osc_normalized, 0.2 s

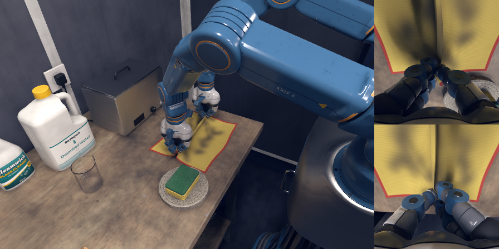R 552 -102 44, 0 0 -100, 100 2 0, 0, tips 0 -9 117, 17 7 119, -17 5 118. L 542 110 45, 0 0 -100, -100 -2 0, 0, tips 0 7 116, 16 -8 119, -16 -8 120. Camera 161 608 647, 44 -64 -63, -85 -53 -5

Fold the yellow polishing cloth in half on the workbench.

[0.009, 0.002, 0.095, 0.000, 0.000, 0.000, 1.00, 0.000, 0.000, 0.000, 0.000, 0.000, 0.000, 0.000, 0.000, 0.000, 0.011, -0.002, 0.102, 0.000, 0.000, 0.000, 0.99, 0.000, 0.011, 0.006, 0.000, 0.000, 0.000, 0.000, 0.000, 0.000]
